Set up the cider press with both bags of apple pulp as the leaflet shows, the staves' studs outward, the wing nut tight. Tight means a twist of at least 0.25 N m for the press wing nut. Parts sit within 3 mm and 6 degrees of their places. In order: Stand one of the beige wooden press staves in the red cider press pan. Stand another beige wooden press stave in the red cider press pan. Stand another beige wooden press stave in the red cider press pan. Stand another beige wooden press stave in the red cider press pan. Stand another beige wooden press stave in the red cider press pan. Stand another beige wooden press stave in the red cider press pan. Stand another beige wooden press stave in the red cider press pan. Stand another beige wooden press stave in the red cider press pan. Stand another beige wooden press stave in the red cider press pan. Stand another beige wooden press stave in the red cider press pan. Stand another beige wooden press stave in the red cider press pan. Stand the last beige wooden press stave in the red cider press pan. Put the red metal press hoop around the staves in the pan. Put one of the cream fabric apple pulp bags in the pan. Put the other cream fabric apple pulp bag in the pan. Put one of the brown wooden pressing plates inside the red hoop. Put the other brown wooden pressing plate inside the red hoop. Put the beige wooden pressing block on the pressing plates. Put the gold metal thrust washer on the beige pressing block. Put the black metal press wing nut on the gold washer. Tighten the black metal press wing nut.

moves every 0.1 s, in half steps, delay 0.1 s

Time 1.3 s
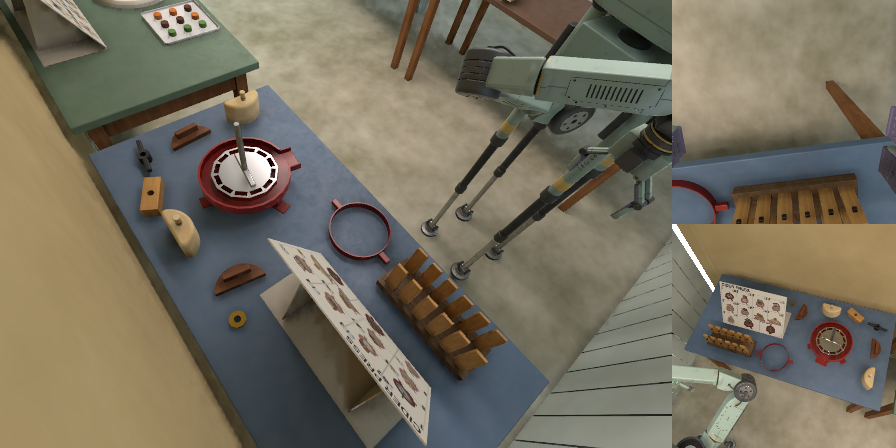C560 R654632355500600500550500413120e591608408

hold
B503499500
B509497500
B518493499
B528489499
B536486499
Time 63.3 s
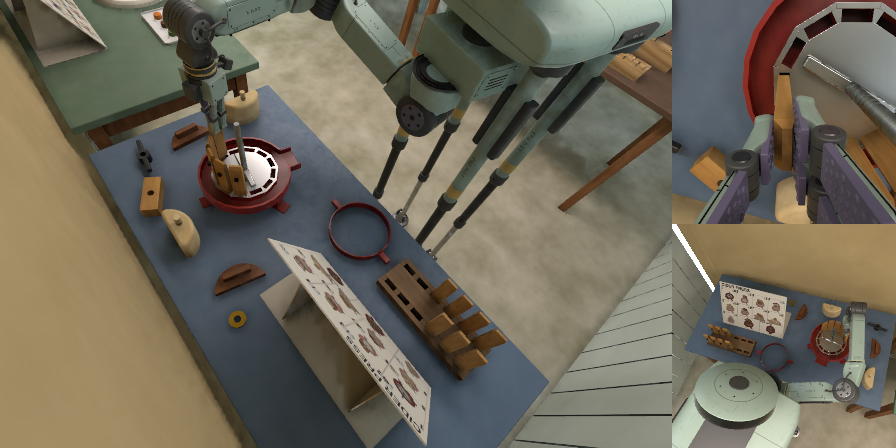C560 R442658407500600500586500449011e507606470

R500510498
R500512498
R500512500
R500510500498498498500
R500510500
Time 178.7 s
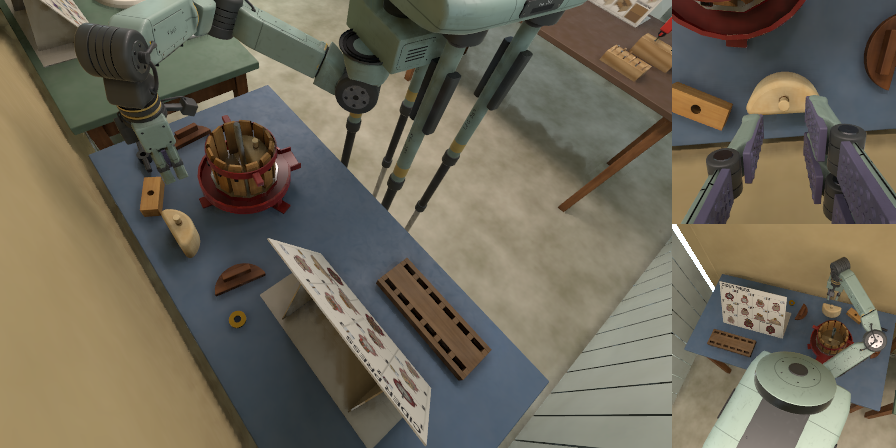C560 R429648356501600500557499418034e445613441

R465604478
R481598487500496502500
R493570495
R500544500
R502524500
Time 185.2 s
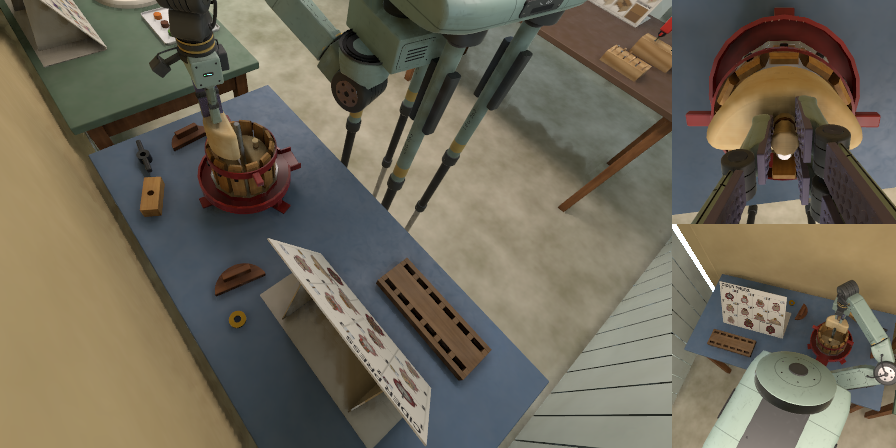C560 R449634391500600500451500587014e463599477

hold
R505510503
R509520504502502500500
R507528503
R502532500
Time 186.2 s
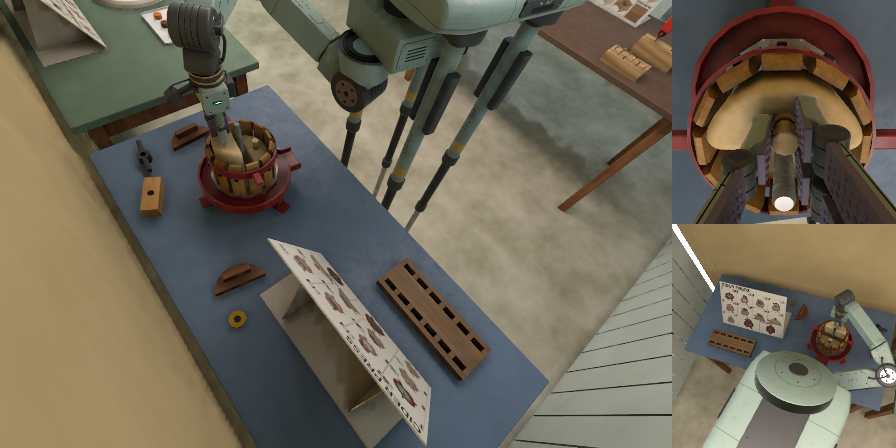C560 R450654392500600501452499588014e461606480

R500552500
R500542500
R502530500
R502520502
R502512500
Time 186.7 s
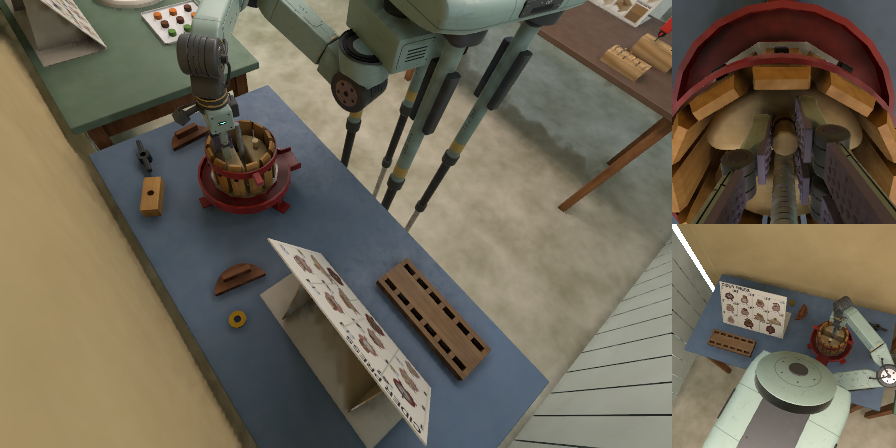C560 R450665392500600501452499588014e460610481

R500506500
R500502500
hold
hold
R500498500
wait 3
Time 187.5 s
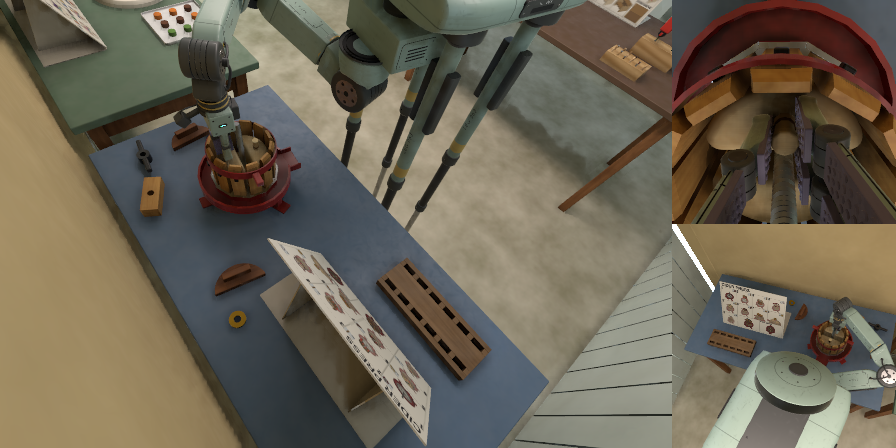C560 R450666392500600500452500588014e460611481

R500500500500500500515
R500500500500500500512
hold
hold
hold
hold
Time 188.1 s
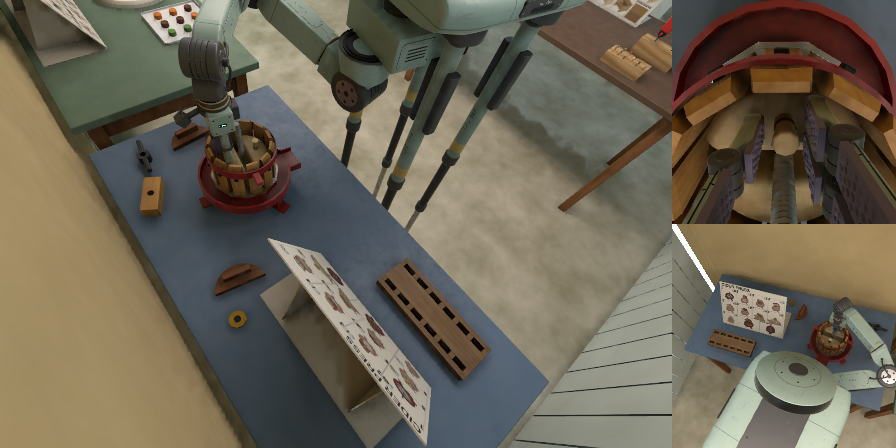C560 R450666392500600500452500588027e460611481

R500488500
R502464502
R505444497500500500509
R507430482
R508436458
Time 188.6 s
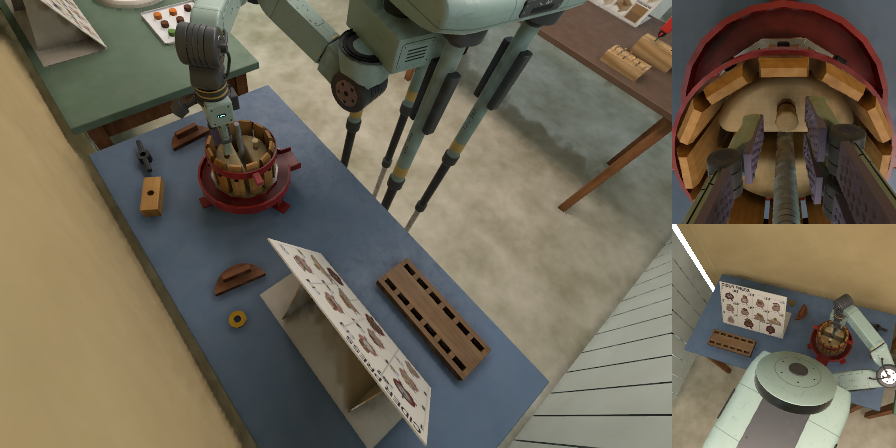C560 R451655390500600500452500588033e461606479

R513462422e468476423
R518492393e447506394
R520514376e447510378
R520526376e462502379
R520530374498502500500
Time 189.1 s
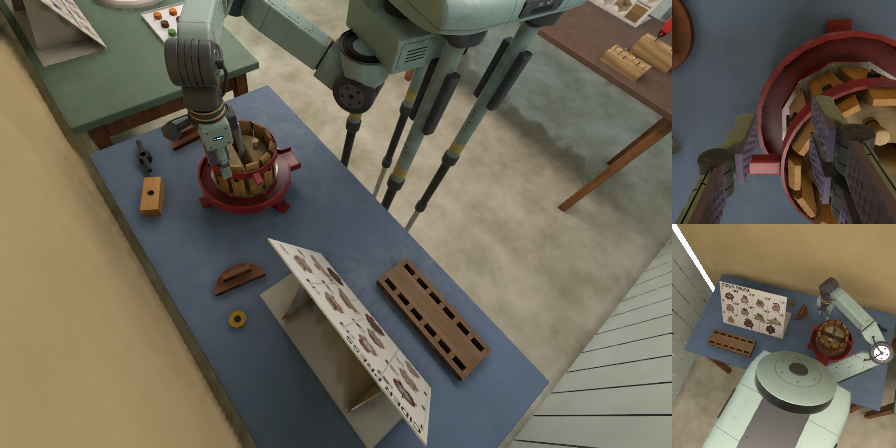C560 R456652363501600501452499588036e450604451

R519536378e472530379
R520550382e477546382
R519568390e487544394
R515586409e494542416
R509600433e494548438
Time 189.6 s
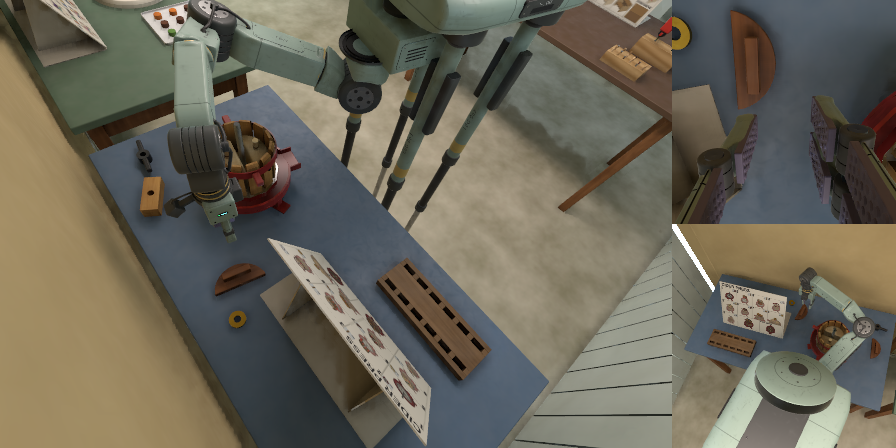C560 R461668332501600501453499588036e446613420

R504602458
R502588479
R499560494
R498536500
R498518502
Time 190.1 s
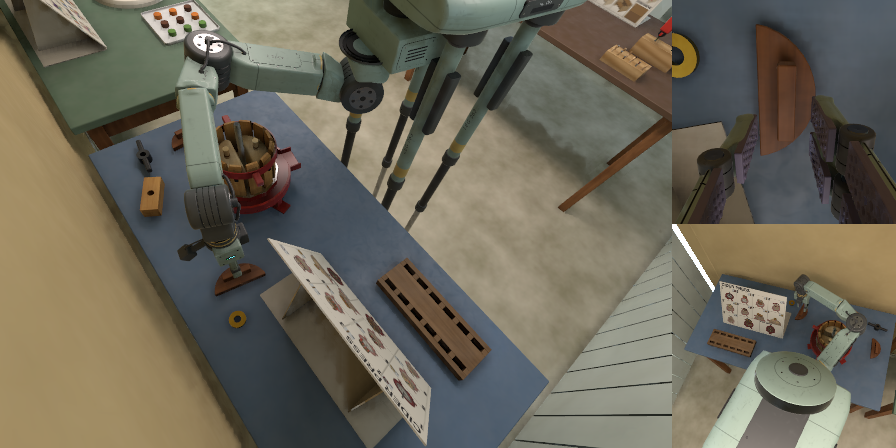C560 R461688326500600501453500588036e444622414

hold
R500502502
hold
hold
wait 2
R498516500500502500500
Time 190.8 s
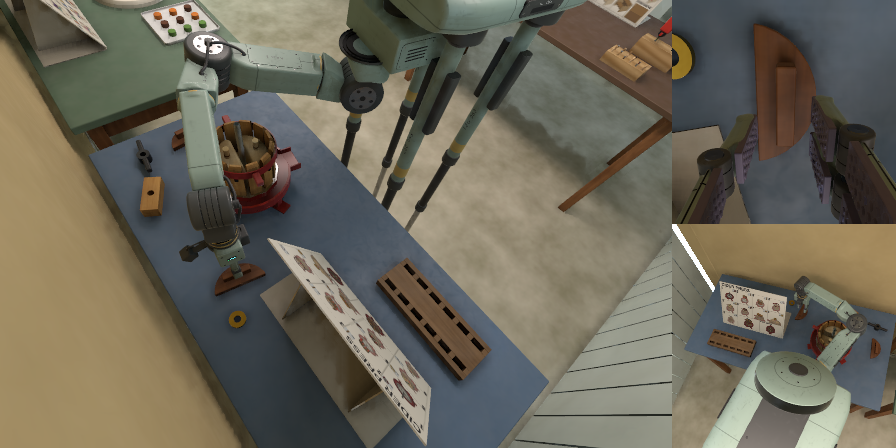C560 R461689326500600500453500588036e444623415

R498534502
R500544500
R500546498
R500534500
R500522500
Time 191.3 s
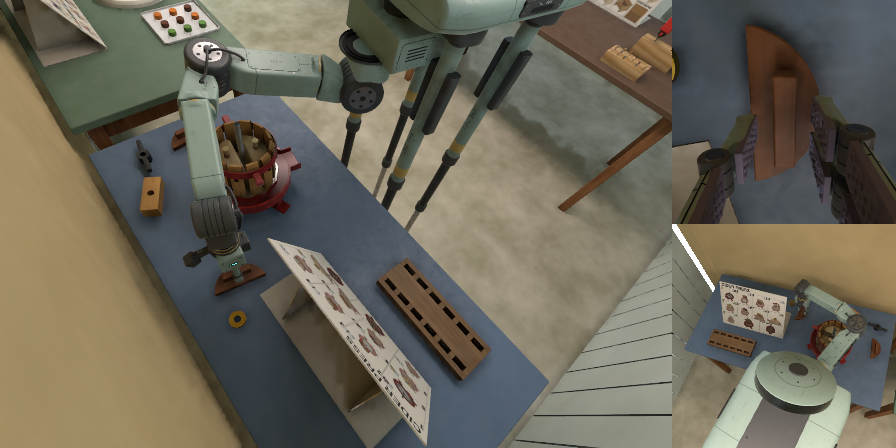C560 R461699326500600500453500589036e444628414

R500512500
R502506500500500500464
hold
R500500502
hold
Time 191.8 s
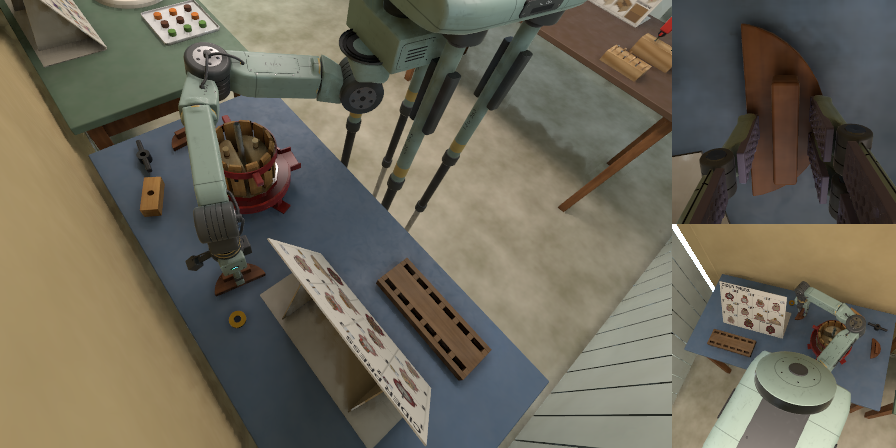C560 R461701326500600500454500589027e443629414

R500500500
hold
hold
hold
R500496500
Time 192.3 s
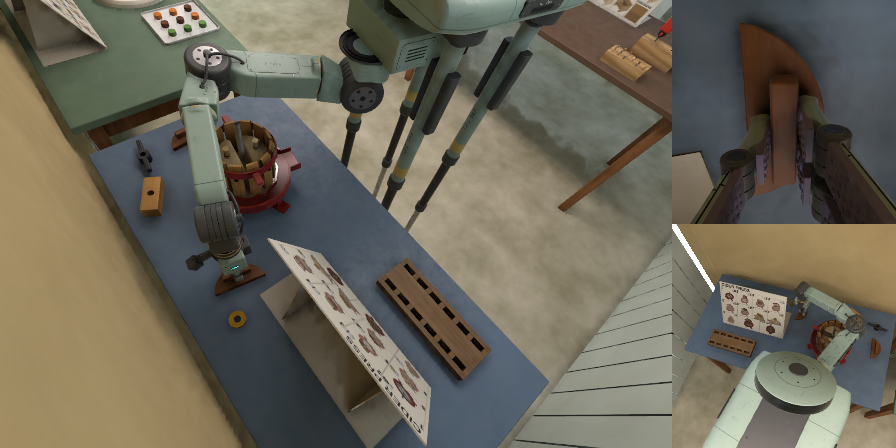C560 R461701326500600500454500589016e443629414

R500472500
R498444500
R498412500
R500388500
R502380500
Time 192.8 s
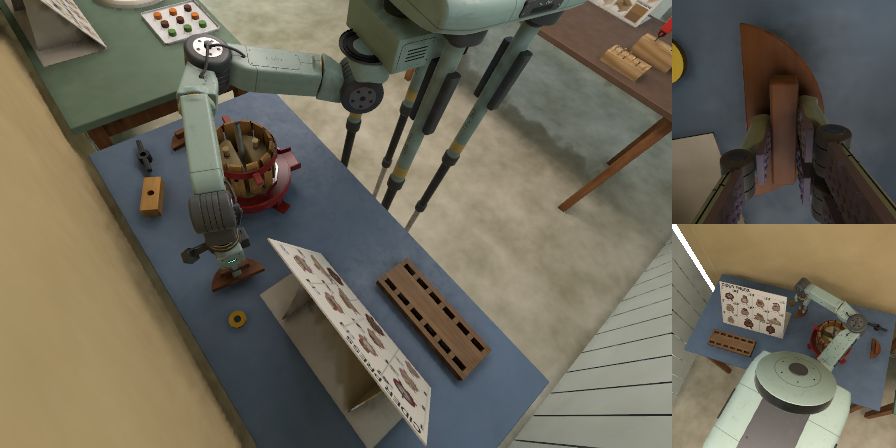C560 R461686326500600500453500589015e445620416

R503376505
R499386527e511452524
R494398552e505460548
R490420582
R490438602
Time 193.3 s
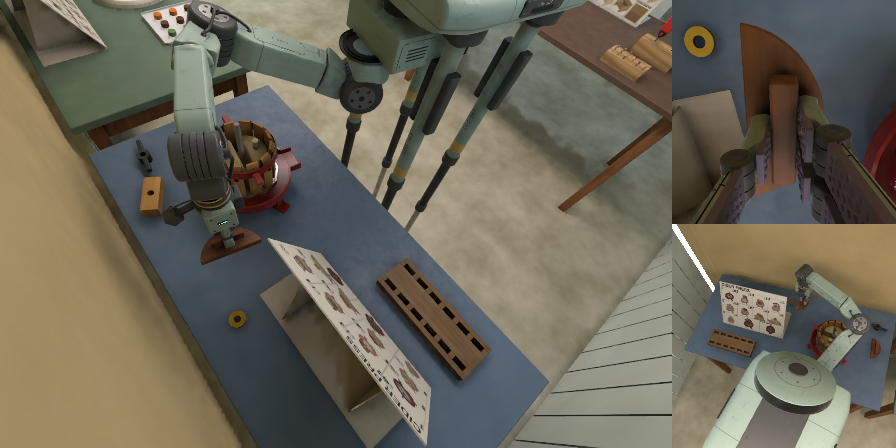C560 R461656334500600499453501589015e447607426

R487448611502498500500
R484448613
R484450613
R486450617e521500604
R490454616502498500500e523508597
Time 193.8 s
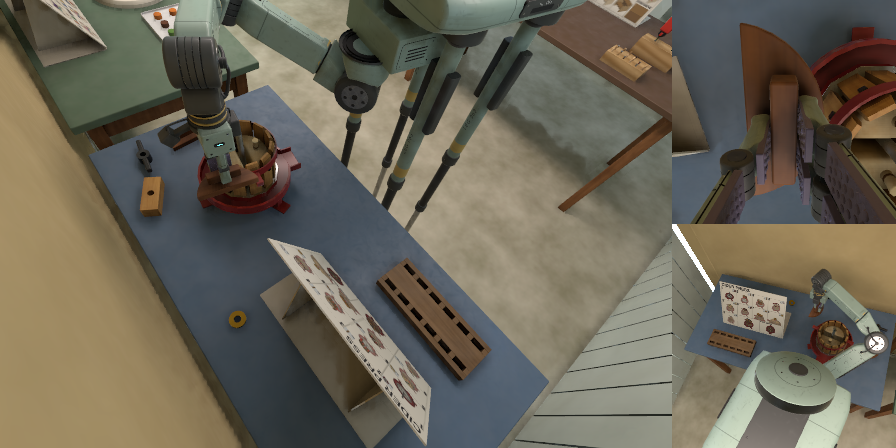C560 R457641365500600499453500588015e451603455

R492454616
R492454614
R489456608502498498500e552488590
R488470596e555488581
R492490583e553492571
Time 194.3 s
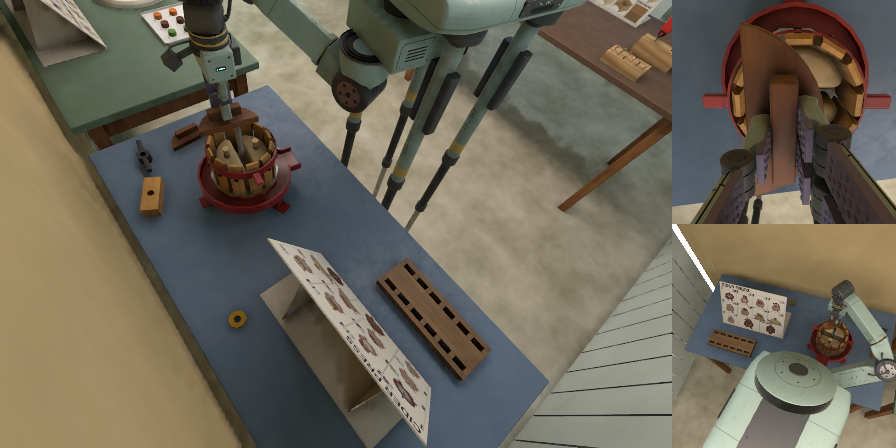C560 R455628395500600499451501587015e463603480

R493534558e545504561
R494570534e523524544
R496586513
R498582502
R500562498
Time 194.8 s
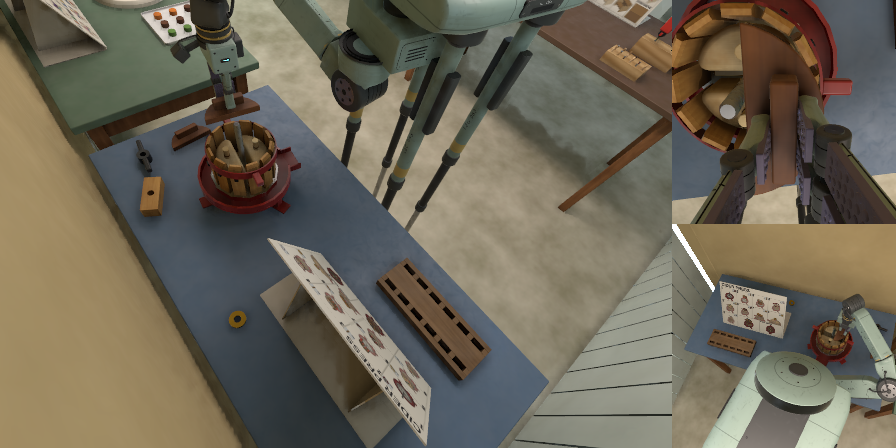C560 R453642406501600500451500587015e468610491

R502538498
R502520500
R500508500
hold
R500500500
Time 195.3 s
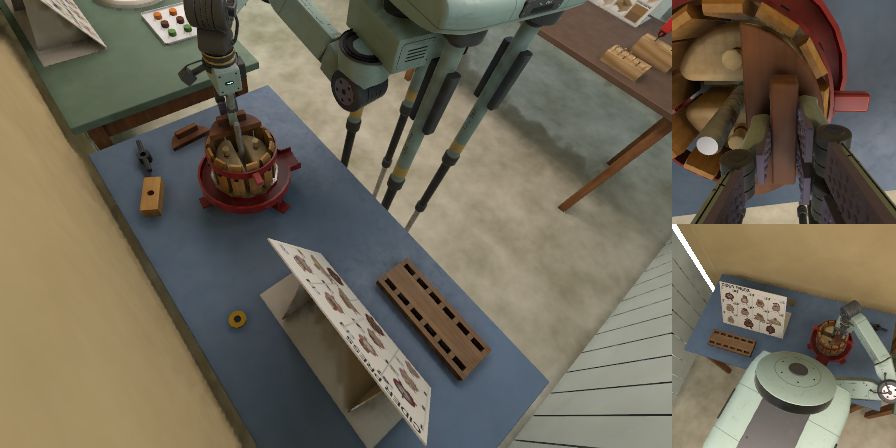C560 R453650406500600500451500587015e468612492

hold
hold
R503508495500500502500
R507518493
R505526493
R501528496
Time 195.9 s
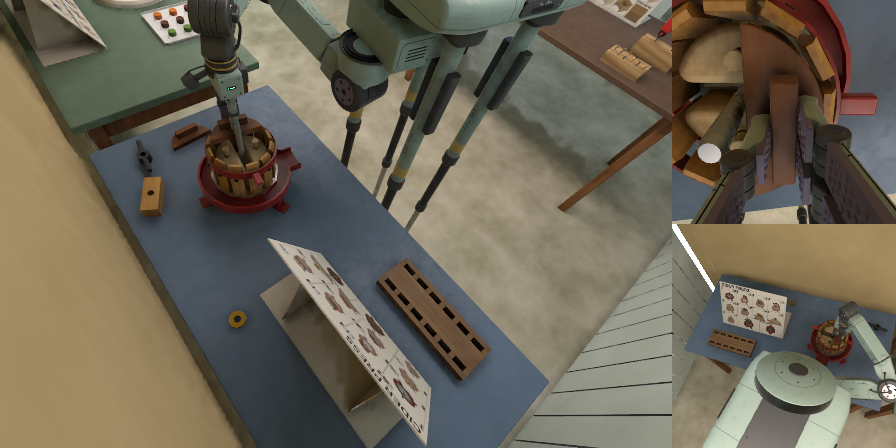C560 R454653405499600500451499587015e467613492

R500528500
R500528502
R500528500
R500526500
R500518500
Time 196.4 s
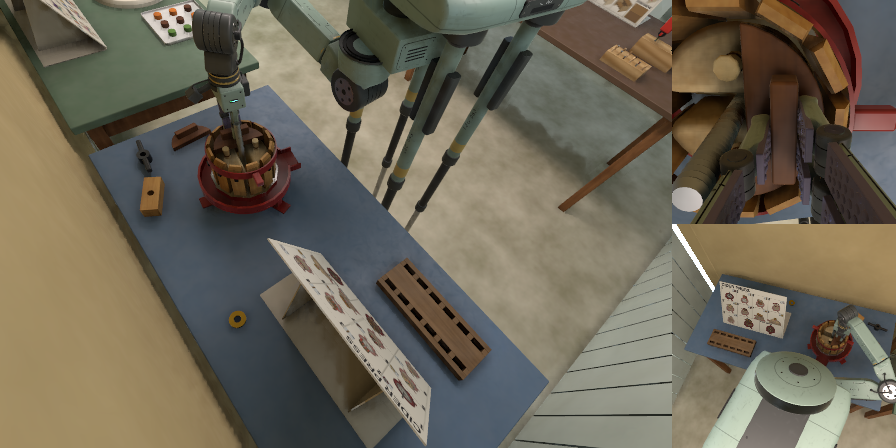C560 R454661405500600500451500587015e467617493

R502514500
hold
R502506498
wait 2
R500504498
R499498496502498502500
hold
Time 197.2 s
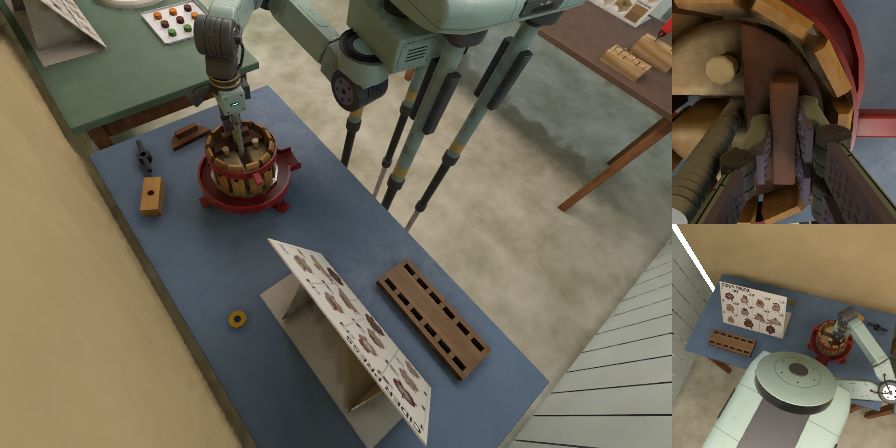C560 R454663405500600500451500587015e467618493

R499504494
R499506494
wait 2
R499504496
R497500496
R499494496504502499500
R497494495509502492500
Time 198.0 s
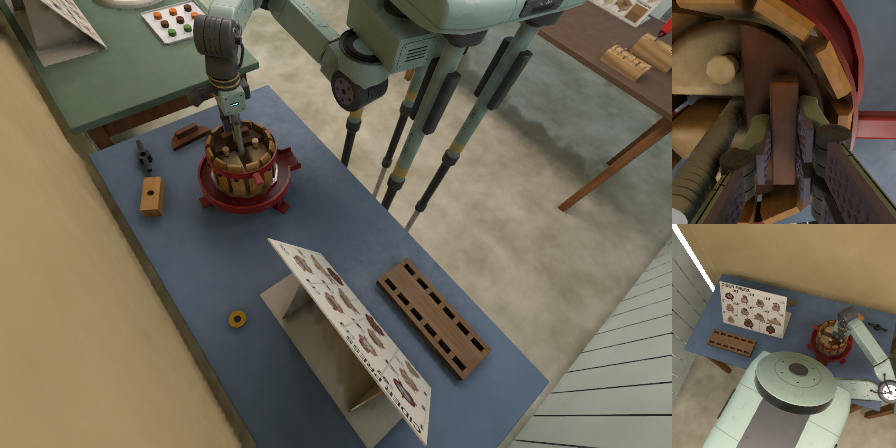C560 R454662405500600501450499587015e467617493

R497496495513502485500
R502500500500500502500
hold
hold
hold
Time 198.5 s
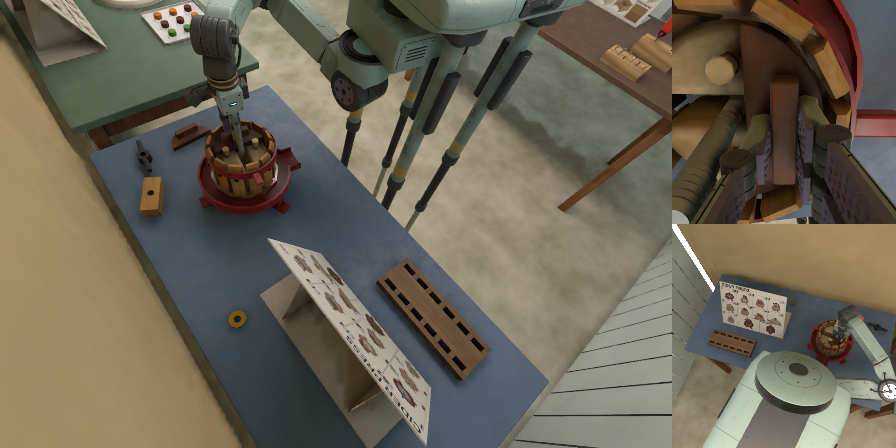C560 R454662405501600501450499587015e466617492

R500500498500500500500
hold
R500500500500500500515
R500500500502500500507
hold
hold
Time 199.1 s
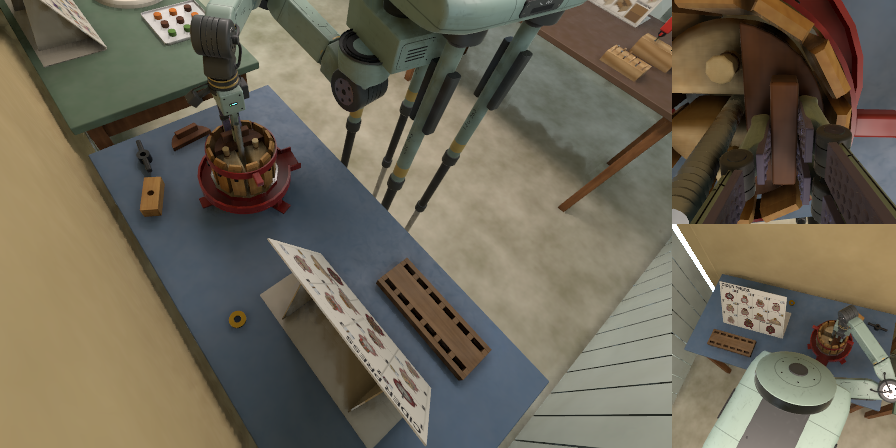C560 R454662405501600502450499587015e466617492

hold
hold
R501498496
R502478498
R500456498
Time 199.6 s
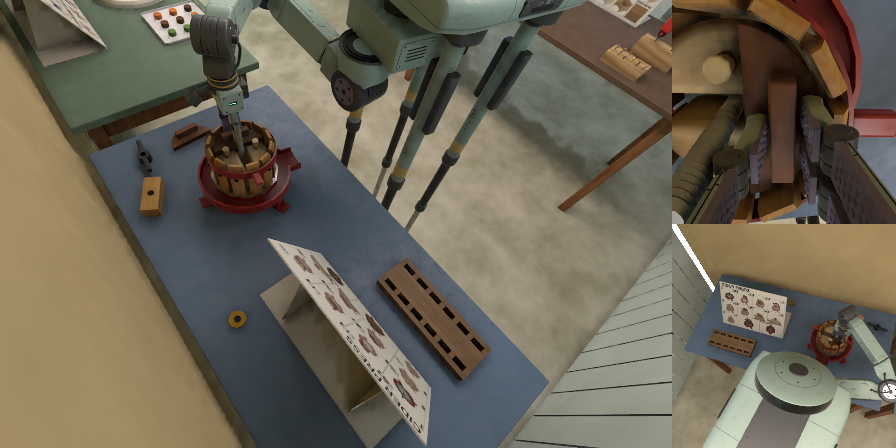C560 R454661405501600501450500587022e467616493

R496440503
R488440511500498500500
R467462527500494500500e525472513
R443488544500492500500e529488525
R428518557500490500500e524512530
